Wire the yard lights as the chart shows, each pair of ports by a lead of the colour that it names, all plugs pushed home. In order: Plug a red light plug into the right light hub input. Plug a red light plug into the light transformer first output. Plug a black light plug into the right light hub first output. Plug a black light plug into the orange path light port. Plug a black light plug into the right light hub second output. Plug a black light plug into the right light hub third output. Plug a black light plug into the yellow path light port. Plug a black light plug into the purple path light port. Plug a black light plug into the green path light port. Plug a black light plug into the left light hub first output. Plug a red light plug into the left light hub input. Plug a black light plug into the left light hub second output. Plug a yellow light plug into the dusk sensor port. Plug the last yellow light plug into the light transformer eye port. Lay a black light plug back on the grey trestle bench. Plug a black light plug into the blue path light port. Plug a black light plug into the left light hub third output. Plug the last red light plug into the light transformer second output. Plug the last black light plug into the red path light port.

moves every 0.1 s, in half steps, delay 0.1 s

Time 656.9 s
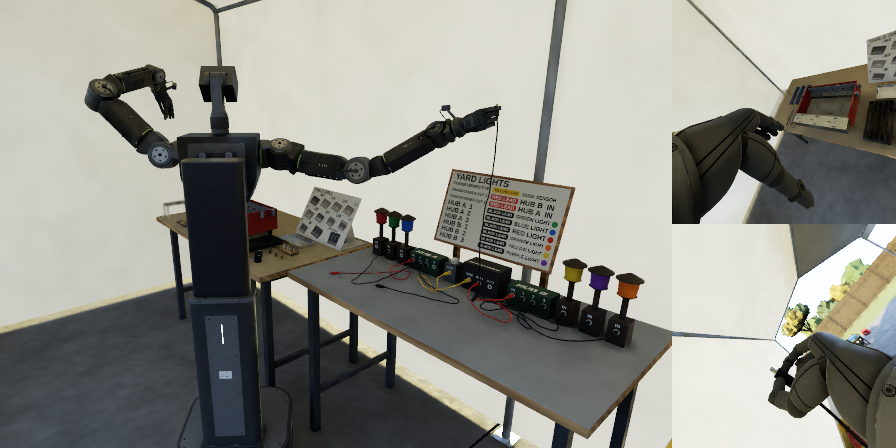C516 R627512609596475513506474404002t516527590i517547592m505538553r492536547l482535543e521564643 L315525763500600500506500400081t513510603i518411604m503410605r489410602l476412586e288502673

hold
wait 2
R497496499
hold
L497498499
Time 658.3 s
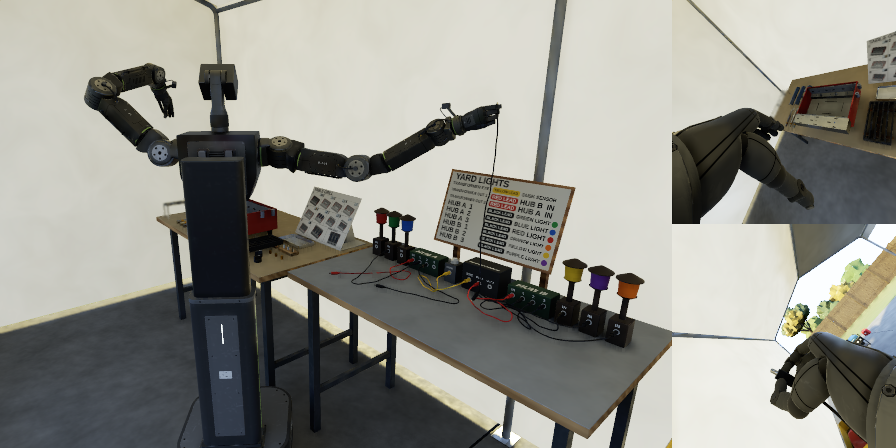C516 R628510609596475513506474404002t514528590i515547592m505538553r492536547l482535543e521562643 L315523763500600500505500400081t513510603i518411604m503410605r489410602l476412586e288500673

R496488499 L496490499e500490500
R497486499 L496490499e500490500
R497486499 L497488499e500488500
R497486499 L497488499e500488500
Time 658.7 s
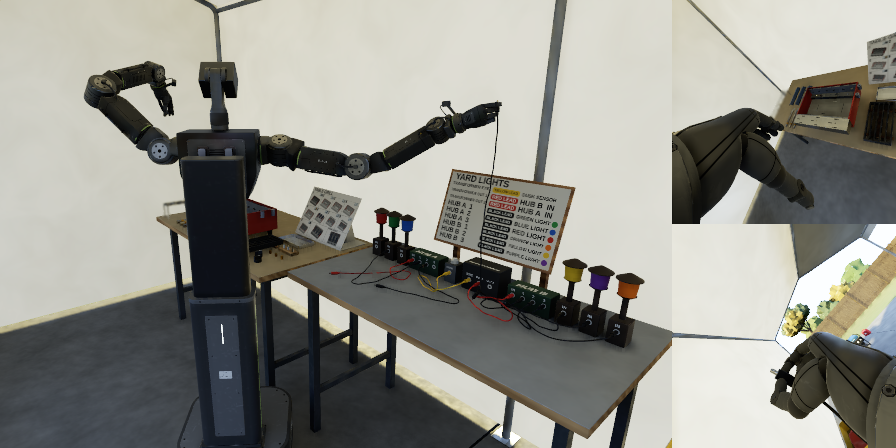C516 R627509609596475513506474404002t514528590i515547592m505538553r492536547l482535543e521561643 L315521763500600500506500400081t513510603i518411604m503410605r489410602l476412586e288499673

R496486499 L497488499e500488500
R496484499 L497488499e500488500
R496484499 L496488499e500486500
R497484499 L496488499e500486500
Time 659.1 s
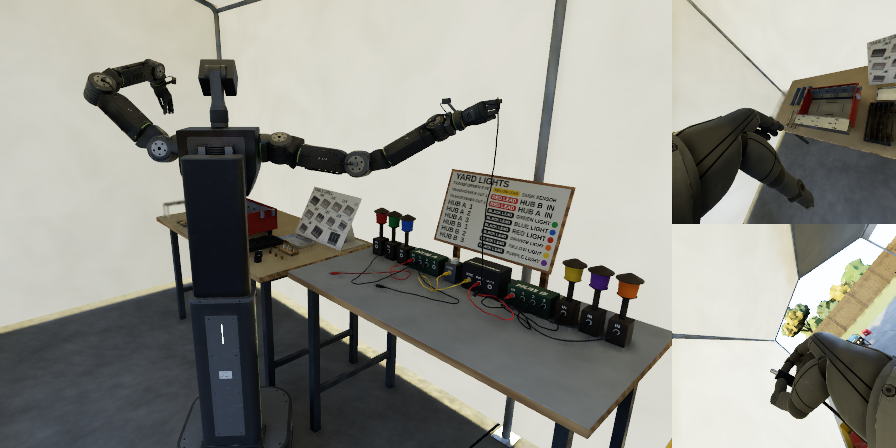C516 R627506609596475513506474404002t514528590i515547592m505538553r492536547l482535543e521559643 L315519763500600500506500400081t513510603i518411604m503410605r489410602l476412586e288497673

R497486499 L496488499e500486500
R497486499 L497488499e500488500
R496486499 L497488499e500488500
R496484499 L497488499e500488500
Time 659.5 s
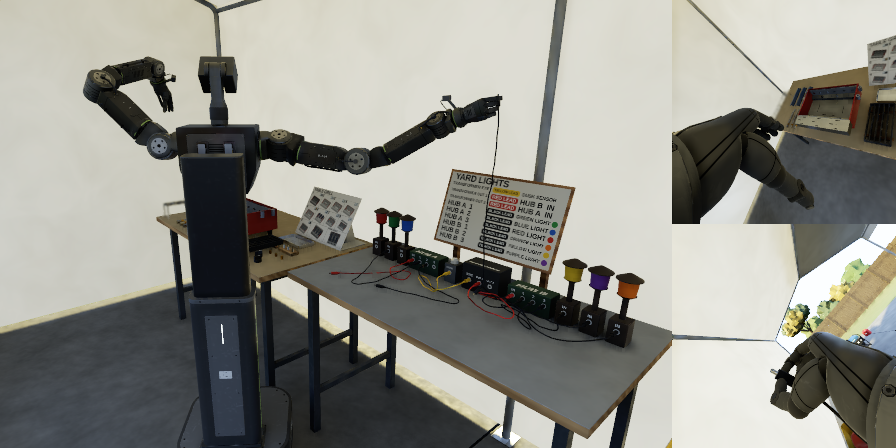C516 R628504609596475513506474404002t514528590i515547592m505538553r492536547l482535543e521556643 L315517763500600500506500400081t513510603i518411604m503410605r489410602l476412586e288494673

R496486499 L496488499e500488500
R497486499 L496488499e500490500
R497488499 L496490499e500490500
R497488499 L497490499e500490500
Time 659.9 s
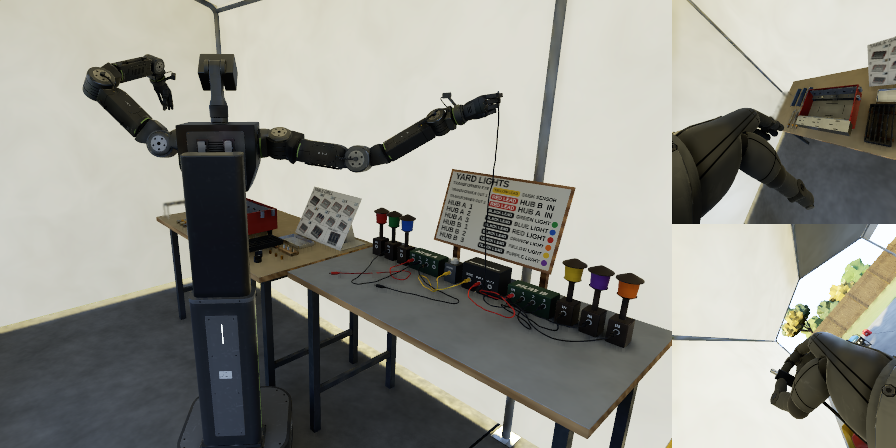C516 R628502609596475513506474404002t514527590i515547592m505538553r492536547l482535543e521554643 L315515763500600500506500400081t513510603i518411604m503410605r489410602l476412586e288492673

R496488499 L497492499e500490500
R496490499 L497492499
R496490499 L496494499
L496494499
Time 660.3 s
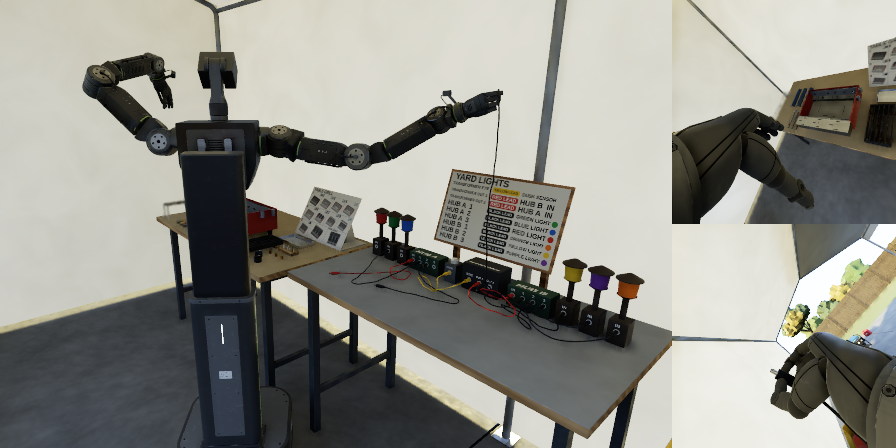C516 R628500609596475513506474404002t514527590i515547592m505538553r492536547l482535543e521552643 L315513763500600500506500400081t513510603i518411604m503410605r489410602l476412586e288490673

R497492499e500494500 Le500494500
Re501494502
L496498499
R496498499
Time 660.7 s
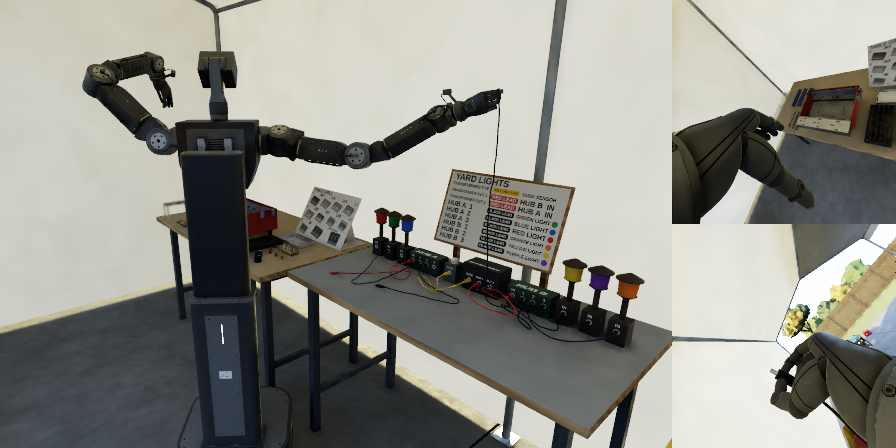C516 R628500609596475513506474404002t514527590i515547592m505538553r492536547l482535543e521552643 L315513763500600500505500400081t513510603i518411604m503410605r489410602l476412586e288490673

hold
L497500499
hold
hold
hold
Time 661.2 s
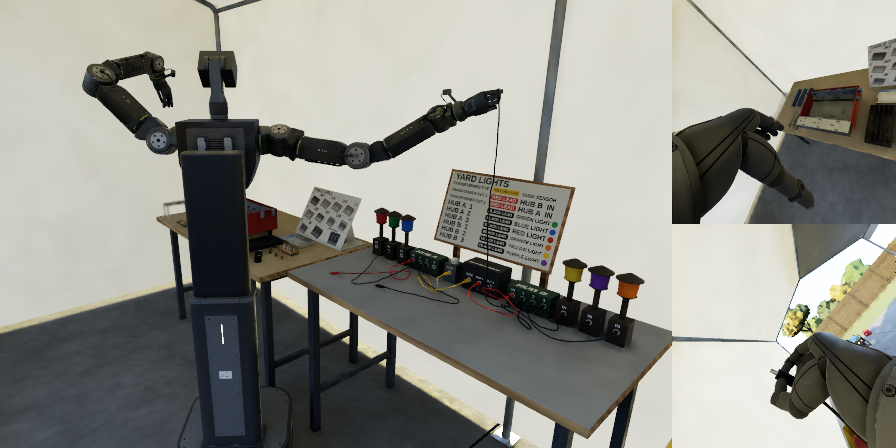C516 R628500609596475513506474404002t514527590i515547592m505538553r492536547l482535543e521552643 L315513763500600500506500400081t513510603i518411604m503410605r489410602l476412586e288490673

Rt500508497
hold
hold
hold
hold
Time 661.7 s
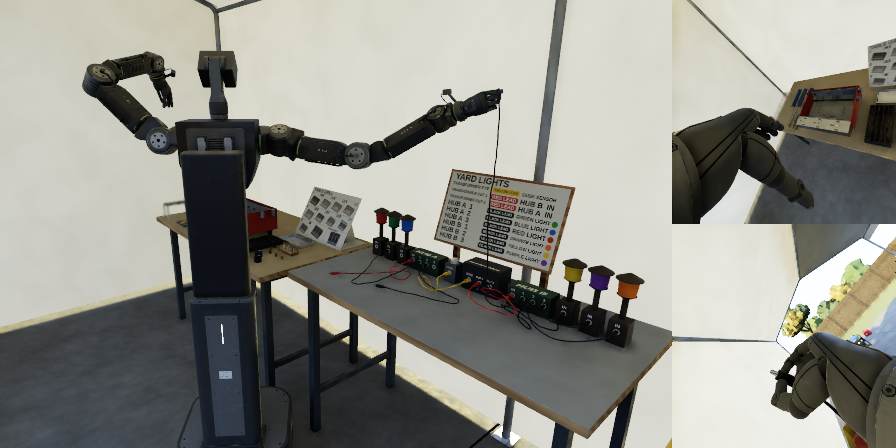C516 R628500609596475513506474404002t513527590i516547592m505538553r492536547l482535543e521552643 L315513763500600500506500400081t513510603i518411604m503410605r489410602l476412586e288490673

hold
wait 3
R495496497
R494496495
R492496494
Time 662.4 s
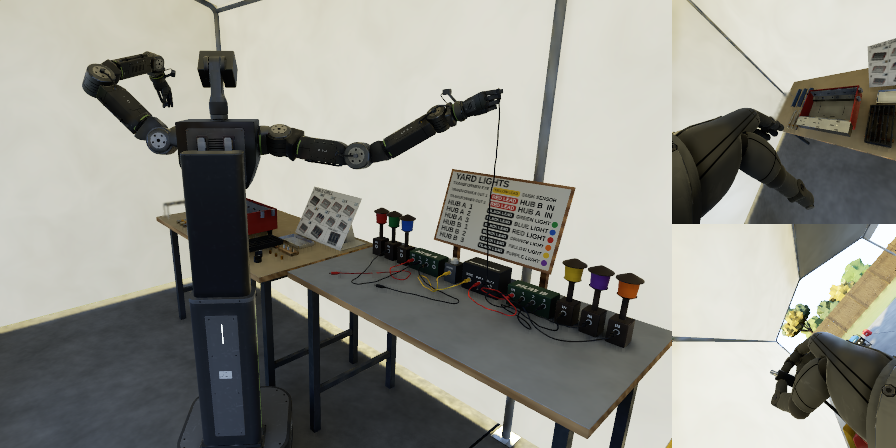C516 R627499609596475513506474404003t513527591i516547592m505538553r492536547l482535543e521552643 L315513763500600500506500400081t513510603i518411604m503410605r489410602l476412586e288490673

R491498492
R490498488500502500500
R488500487t501509495i502491495
R488500487500502500500
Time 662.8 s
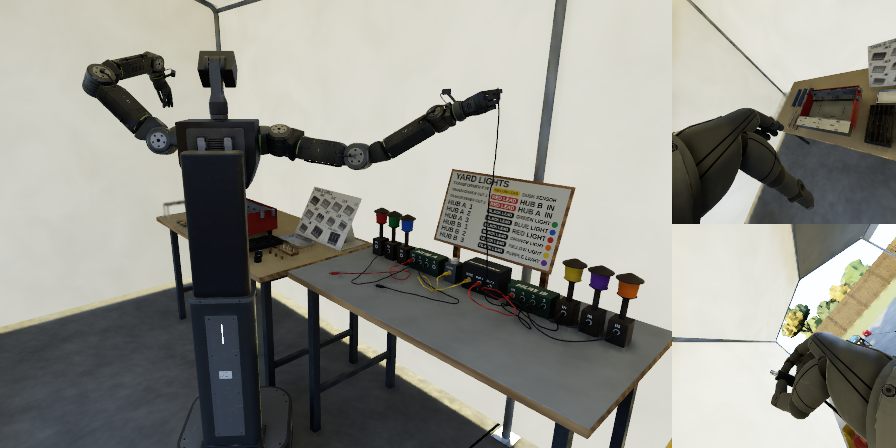C516 R626499607596475512505474404002t513527590i516547592m505538553r492536547l482535543e520553641 L315513763500600500506500400081t513510603i518411604m503410605r489410602l476412586e288490673

R488500489500502500500
R488498489
R488498489500502500500t502508497i498492496
R488498487500502500500
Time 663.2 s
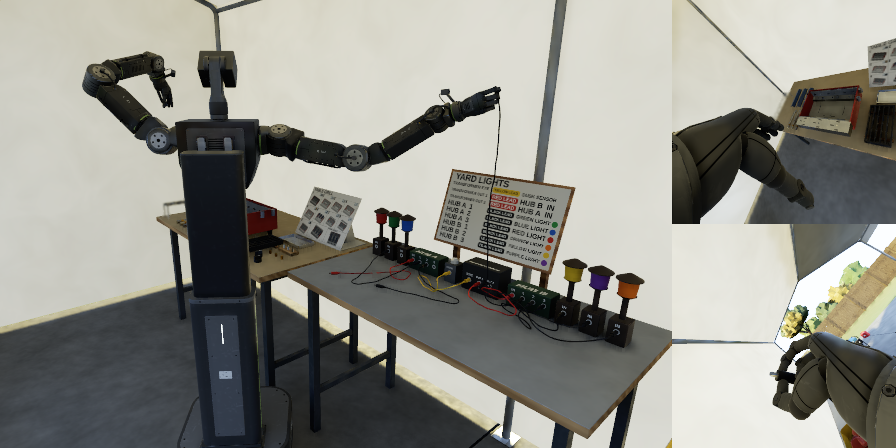C516 R625500606596475511505474404002t512528590i519546592m505538553r492536547l482535543e520554640 L315513763500600500506500400081t513510603i518411604m503410605r489410602l476412586e288490673

R488496489500502500500
R490496488500502500500
R490496488
R489498487500502500500
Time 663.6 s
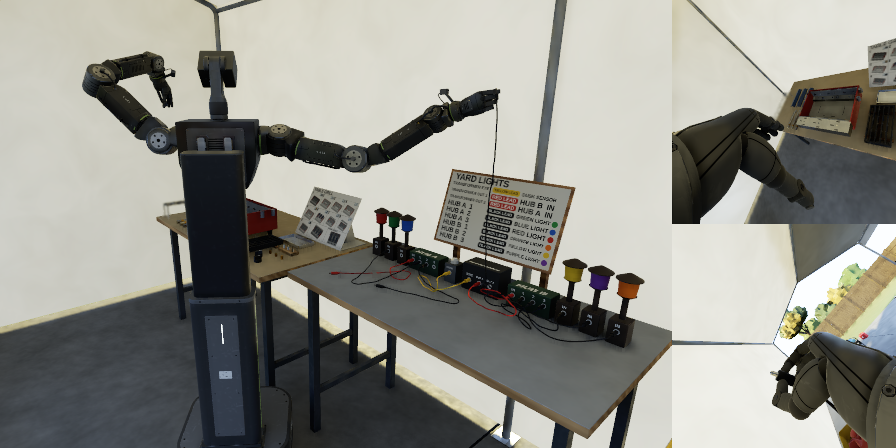C516 R624500603596475510503474404002t512527590i515547592m505538553r492536547l482535543e519554639 L315513763500600500506500400081t513510603i518411604m503410605r489410602l476412586e288490673

R489498487500502500500
R489500487
R490498488500502500500
R489498491500504500500
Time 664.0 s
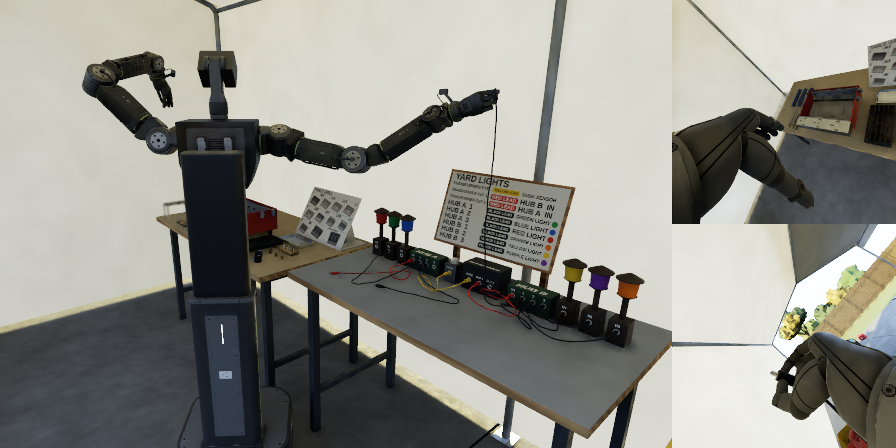C516 R622500601597475509503474404002t512527590i515547592m505538553r492536547l482535543e519555638 L315513763500600500506500400081t513510603i518411604m503410605r489410602l476412586e288490673

R489498491
R488498489
R488498489500502500500
R488498487
